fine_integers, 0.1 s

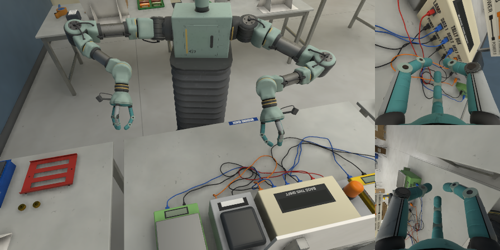R 502 -334 224, 74 0 -67, -67 0 -74, 27, tips 0 -21 146, 19 11 147, -18 11 147. L 531 329 189, 73 21 -65, 63 18 76, 26, tips 0 21 146, 18 -10 147, -19 -10 147. Base. Camera 1107 27 934, -66 -8 -75, -7 100 -4
50245,-33432,22356,-17291,17276,-7661,2688,0,-2144,14628,1857,1081,14680,-1839,1093,14684,53144,32871,18914,14921,19754,9127,2647,0,2140,14617,1838,-1029,14669,-1851,-1041,14673,0,0,0

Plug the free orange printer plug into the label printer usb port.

50218,-33411,22374,-17295,17283,-7663,2688,0,-2144,14628,1857,1081,14680,-1839,1093,14684,50893,33251,21669,16736,17917,8056,2637,0,2162,14625,1826,-1030,14673,-1879,-992,14682,2,-2,2
